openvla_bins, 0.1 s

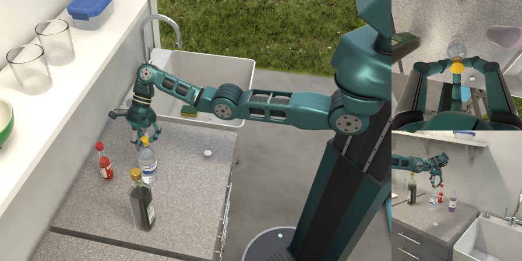R -179 31 1249, 0 71 71, 45 -63 63, 24, tips 0 -19 151, 19 11 151, -18 10 151. Camera 1120, -1 -71 -71

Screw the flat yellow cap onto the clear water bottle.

128 129 129 128 129 127 17 129 128 128 128 128 128 128 128 128
